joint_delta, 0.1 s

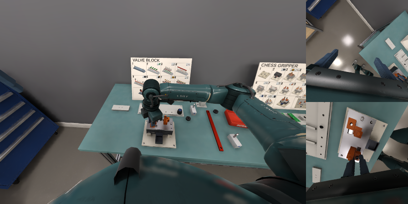R joints 71 27 -82 107 -106 94 -28, 398 -59 959, 0 0 -100, -95 -30 0, 15. L joints -3 118 16 111 -69 81 -133, 403 400 1210, 24 8 -97, 34 -94 0, 110. Torso joints 466. Base. Head -10 45. Camera 109 -14 1396, 70 -12 -71, -17 -98 0

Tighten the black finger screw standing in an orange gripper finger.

R522505475506516481209500 B500500500
